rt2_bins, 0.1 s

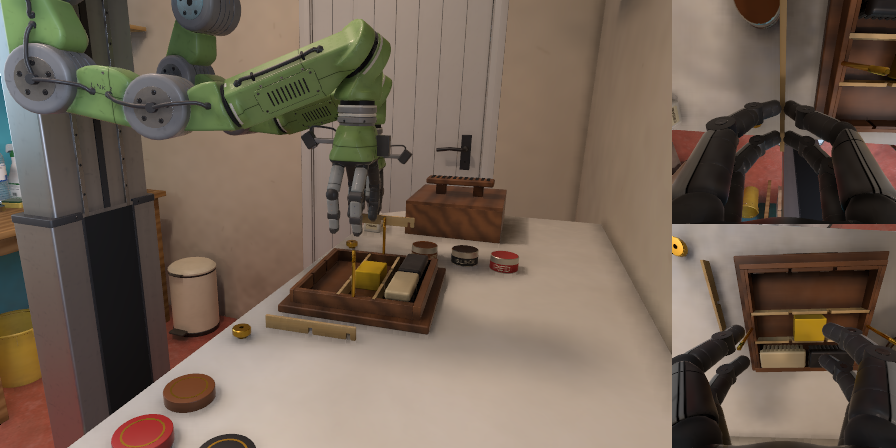R 519 -46 144, -1 0 -100, -6 100 0, 77, tips 19 -47 146, 18 47 147, -18 47 147, -18 -47 146. L 465 178 97, -1 0 -100, 6 -100 0, 0, tips 18 6 146, 18 -10 146, -18 -10 146, -18 7 146. Base. Camera 763 -740 333, -36 90 -26, 93 37 0

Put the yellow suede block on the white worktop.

0 131 139 120 128 128 128 99 128 128 128 128 128 128 128 128 128 128 128 128 128 128 116 128 128 128 255 128 128 128 128 128 128 128 128 128 128 128 128 128 128 128
